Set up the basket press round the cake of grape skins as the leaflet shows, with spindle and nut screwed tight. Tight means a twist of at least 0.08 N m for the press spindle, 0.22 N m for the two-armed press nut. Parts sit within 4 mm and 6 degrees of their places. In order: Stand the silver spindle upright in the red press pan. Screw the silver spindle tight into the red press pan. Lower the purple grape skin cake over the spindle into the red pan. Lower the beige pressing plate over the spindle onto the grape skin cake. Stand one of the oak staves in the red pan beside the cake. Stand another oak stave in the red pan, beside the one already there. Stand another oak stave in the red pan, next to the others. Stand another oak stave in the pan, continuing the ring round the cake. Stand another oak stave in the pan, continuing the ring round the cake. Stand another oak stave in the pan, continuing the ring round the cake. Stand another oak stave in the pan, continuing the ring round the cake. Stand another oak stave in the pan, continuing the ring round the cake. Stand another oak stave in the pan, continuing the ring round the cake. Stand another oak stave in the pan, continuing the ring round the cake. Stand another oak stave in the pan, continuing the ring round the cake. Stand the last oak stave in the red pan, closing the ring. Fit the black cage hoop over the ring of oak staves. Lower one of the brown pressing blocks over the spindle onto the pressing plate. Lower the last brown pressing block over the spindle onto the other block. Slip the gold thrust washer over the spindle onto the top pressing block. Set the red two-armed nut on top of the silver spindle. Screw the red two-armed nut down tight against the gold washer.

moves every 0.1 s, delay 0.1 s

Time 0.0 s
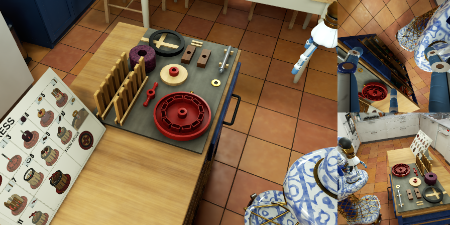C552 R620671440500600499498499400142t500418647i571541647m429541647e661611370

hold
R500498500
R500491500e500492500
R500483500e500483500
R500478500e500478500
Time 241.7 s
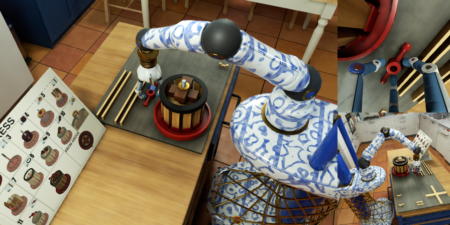C552 R484722455500600500406500534043t500471647i526515646m474515647e534619404

Rt500505500i496498500m505498500
Rt500505500i496498500m505498500
Rt500506500i496498500m504497500
Rt500500499i496497500m504497500
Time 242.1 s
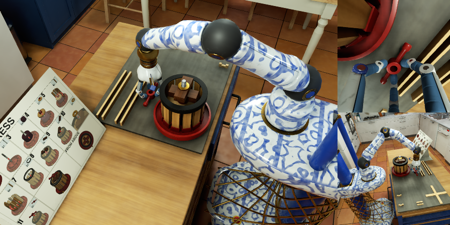C552 R484722455500600500406500534032t500477647i521513646m480512647e534619404

Ri496497500m504497500
Ri500499500m505497500
Rt500507498i493496497m507496497
R501500500t500517494i481490490m519490489
Rt500520491i476487486m523487485
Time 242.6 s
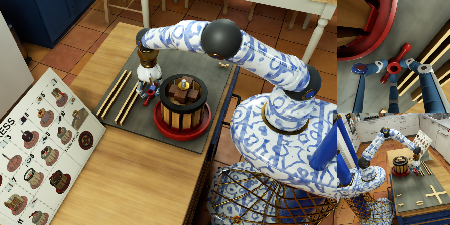C552 R484722455500600500406500534028t500477646i520511647m482510647e534619404

Rt500518492
R500495500i477486486e501500497
R500486500e504496497
R501473499e509489497
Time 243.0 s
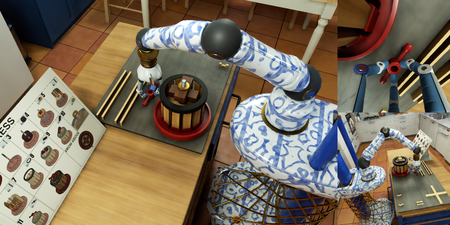C552 R485721455500600500406500534026t500479646i519512646m483510646e535619403

R504460498500499500500e515482496
R507450494500498500500t500519491i475484484m524486484e522476494
R511445490500497500500t500521489i472482481m527485481e527473493
R513444488500496499500t500524487i470480478m529484478e529474493
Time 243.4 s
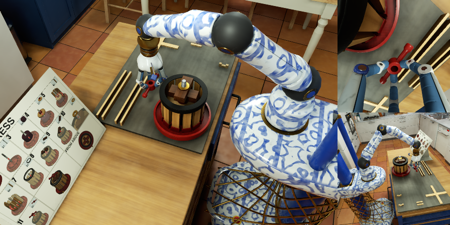C552 R487703453499600500405499532026t500480645i519512646m483510646e544609401

R513442488500496499500t500523488m529484479e530475495
R514444487500495499500e532476497
R517446484500494499500i470481479e535477498
R523453478500492499500e540477499
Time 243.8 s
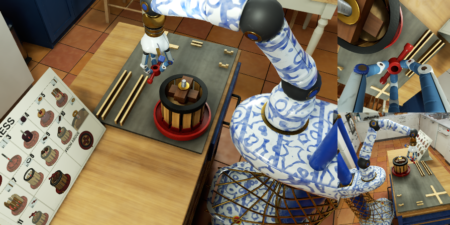C552 R493679447500600500403500525026t500480645i519512646m484510646e559597399

R530466471500488499500e549476501
R535482468500488499500e553477508
R535495468499490499500e552481517
R529503473499493499500
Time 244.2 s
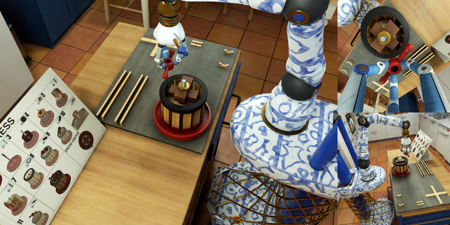C552 R506667435500600500400500510025t500480645i519513646m484510646e582588403

R521506480
R513504488500498499500
R506501494i470480479m529485480
hold
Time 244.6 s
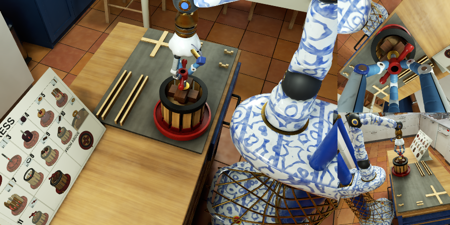C552 R514669427500600500400500504025t500480645i519513646m484510646e591585414

hold
hold
R501504501498500501500
R501509501498500503500
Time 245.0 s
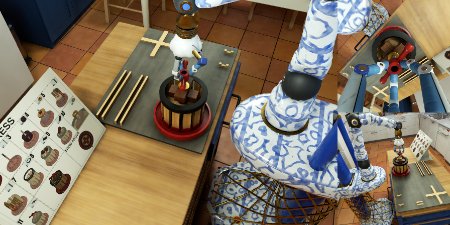C552 R514669427500600500400500504025t500480645i519513646m484510646e591585414

R501508501
R501506500499500501500m529486480
R500506499
R500505500
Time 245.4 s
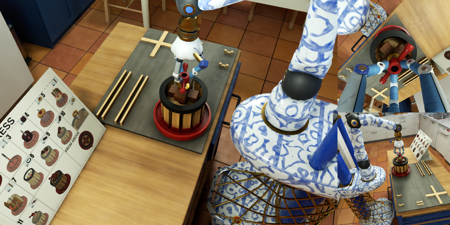C552 R515673427498600497400498504025t500480645i519513646m484510646e592585415

R500503500
hold
hold
R500500499500515500500
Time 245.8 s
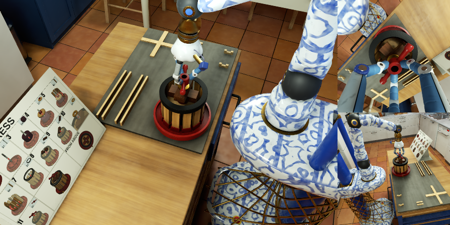C552 R515674427498600497400498504025t500480645i519513646m484510646e592585415

R500500499500530500500t500523488i470479478m529487481
R500500499500540500500
R500500498500547500500
R499500498500549500500
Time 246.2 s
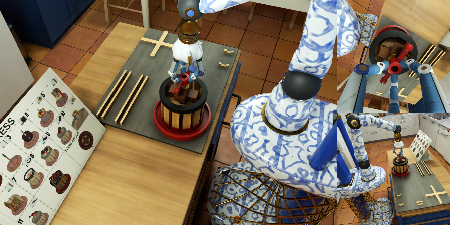C552 R515674427497600500418498558025t500480645i520512646m484511646e593585418

R499500499500549500500
R499500499500550500500
R498500499499550500500
R498500499499550500500e496500488
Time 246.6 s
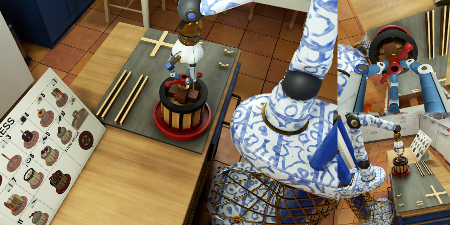C552 R515674427498600502479498598025t500480645i520512646m484511646e592585416

R498500499500549500500
R498500500500549500500
R498500500500550500500
R497500501500550500500e489505466
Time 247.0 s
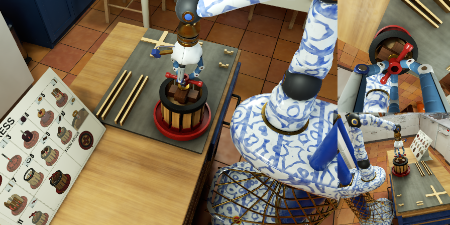C552 R515674426500600503551498586025t500480645i520512646m484511646e590585408

R498500501500550500500
R498501501501550500500
R498501502500548500500
R498501502500543500500
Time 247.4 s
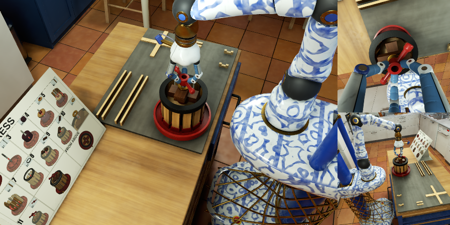C552 R514674426502600502596497529025t500481645i520512646m484511646e584589392

R499501503500535500500
R499501503500521500500
R500501502500508500500
hold
